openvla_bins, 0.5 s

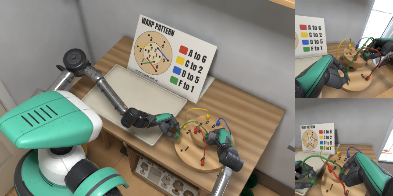R 238 157 1346, -50 12 86, 62 -64 46, 1, tips 17 35 124, 16 58 125, 7 45 63, -10 43 56, -22 42 51. L 118 149 1395, 58 74 33, -59 67 -46, 2, tips 15 -35 124, 16 -59 125, 7 -45 62, -10 -43 56, -22 -42 51. Base. Camera 1356, -5 -59 -80

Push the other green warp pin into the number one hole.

128 130 131 128 128 128 0 128 128 128 128 128 128 128 128 128 128 128 128 128 128 128 128 128 128 128 128 128 0 128 128 128 128 128 128 128 128 128 128 128 128 128 128 128 128 128 128
